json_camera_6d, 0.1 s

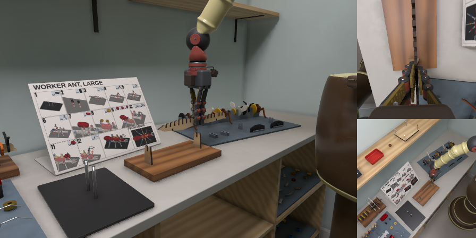R 67 3 933, 1 97 22, -65 -17 74, 5. Base. Camera 338, 0 -97 -23
{"arm": {"position": [0.067, 0.003, 0.933], "rotation": [-0.760, 0.150, -0.632, -0.650, -0.166, 0.742], "gripper": 0.005}, "base": [0.000, 0.000, 0.000]}

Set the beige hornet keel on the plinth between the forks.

{"arm": {"position": [0.033, 0.010, 0.897], "rotation": [-0.750, 0.144, -0.645, -0.661, -0.164, 0.732], "gripper": 0.000}, "base": [0.000, 0.000, 0.000]}
